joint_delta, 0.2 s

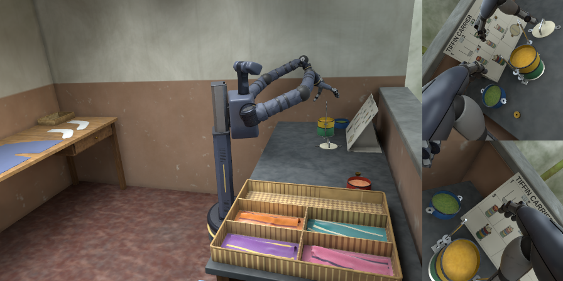R joints 108 -5 -86 64 67 -83 64, 615 127 1033, 8 -1 -100, 99 10 7, 96, tips 15 -30 112, 22 123 113, 4 125 113, -13 125 110, -29 121 88. L joints 112 55 -86 68 117 -86 -36, 583 337 1073, -1 -1 -100, -57 82 0, 96, tips 15 28 114, 21 -121 114, 4 -122 115, -13 -123 111, -29 -118 91. Torso joints 557. Base. Camera -105 -2141 1630, -4 94 -34, 100 1 -8

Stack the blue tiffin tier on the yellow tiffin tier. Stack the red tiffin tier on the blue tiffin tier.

R508498522463533471480500t500500500i500500500m500499500r500500500l500500500 L499501500502499502502500t500500500i500500500m500500500r500501500 B500500500
